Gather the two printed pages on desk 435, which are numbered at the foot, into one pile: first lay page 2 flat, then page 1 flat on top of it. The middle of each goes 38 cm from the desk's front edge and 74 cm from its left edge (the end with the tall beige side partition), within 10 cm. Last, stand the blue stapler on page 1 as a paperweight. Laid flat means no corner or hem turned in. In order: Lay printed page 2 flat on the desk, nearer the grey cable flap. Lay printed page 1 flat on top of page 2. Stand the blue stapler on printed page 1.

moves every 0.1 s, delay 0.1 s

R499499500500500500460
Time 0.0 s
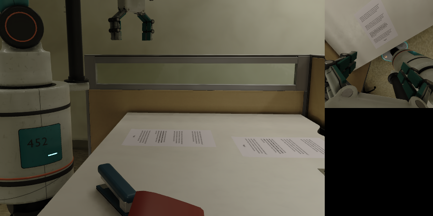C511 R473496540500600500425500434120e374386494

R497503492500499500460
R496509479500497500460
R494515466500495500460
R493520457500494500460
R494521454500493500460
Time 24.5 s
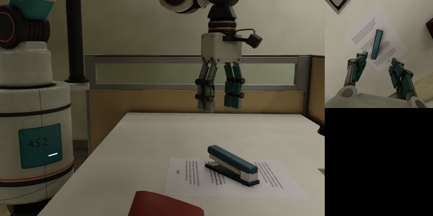C511 R533534439500600500417500445072e447403478

hold
hold
hold
hold
hold
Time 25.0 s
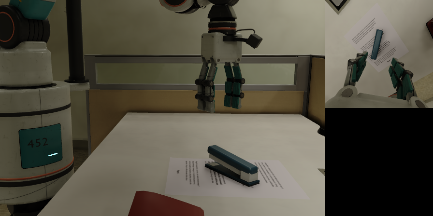C511 R533534439500600500417500445072e447403478

done
